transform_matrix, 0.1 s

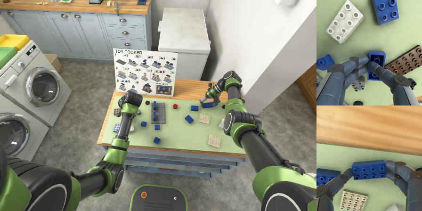R 684 -276 34, 0 0 -100, 23 -97 0, 61, tips 0 -39 145, 12 38 146, -12 38 146. L 543 228 44, 0 0 -100, 49 87 0, 0, tips 0 6 144, 12 -10 146, -12 -10 147. Base. Camera 105 6 829, 56 5 -83, 9 -100 0
right matrix: 0.973 0.229 -0.002 0.684 0.229 -0.973 0.002 -0.276 -0.001 -0.002 -1.000 0.034; gripper: 0.061; thumb: 0.000 -0.039 0.145; index: 0.012 0.038 0.146; middle: -0.012 0.038 0.146
left matrix: -0.872 0.489 -0.001 0.543 0.489 0.872 -0.004 0.228 -0.001 -0.004 -1.000 0.044; gripper: 0.000; thumb: 0.000 0.006 0.144; index: 0.012 -0.010 0.146; middle: -0.012 -0.010 0.147
base: 0.000 0.000 0.000

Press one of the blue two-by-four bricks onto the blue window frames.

right matrix: 0.973 0.229 -0.002 0.684 0.229 -0.973 0.001 -0.276 -0.001 -0.002 -1.000 0.033; gripper: 0.058; thumb: 0.000 -0.037 0.146; index: 0.012 0.037 0.146; middle: -0.012 0.037 0.146
left matrix: -0.872 0.489 -0.001 0.543 0.489 0.872 -0.004 0.227 -0.001 -0.004 -1.000 0.045; gripper: 0.008; thumb: 0.000 0.013 0.146; index: 0.012 -0.012 0.146; middle: -0.012 -0.012 0.147
